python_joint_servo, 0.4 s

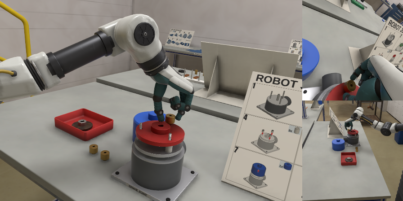R joints 52 41 59 22 -77 9, 565 -623 154, 0 0 -100, 85 -52 0, 18, tips 16 24 124, 15 70 125, 6 43 74, -10 40 66, -21 39 60. Torso joints 337. Base. Camera 80 -902 387, 77 54 -33, 60 -80 8
arm.servo_j([0.909, 0.721, 1.031, 0.378, -1.347, 0.155])
arm.gripper.move(0.018)
arm.move_thumb(0.016, 0.024, 0.124)
arm.move_index(0.015, 0.070, 0.125)
arm.move_middle(0.006, 0.043, 0.074)
arm.move_ring(-0.010, 0.040, 0.066)
arm.move_little(-0.021, 0.039, 0.060)
torso.move(0.337)
base.move(0.000, 0.000, 0.000)

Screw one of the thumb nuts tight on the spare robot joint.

arm.servo_j([0.913, 0.723, 1.023, 0.381, -1.344, 0.156])
arm.gripper.move(0.012)
arm.move_thumb(0.015, 0.028, 0.124)
arm.move_index(0.015, 0.066, 0.125)
arm.move_ring(-0.010, 0.040, 0.065)
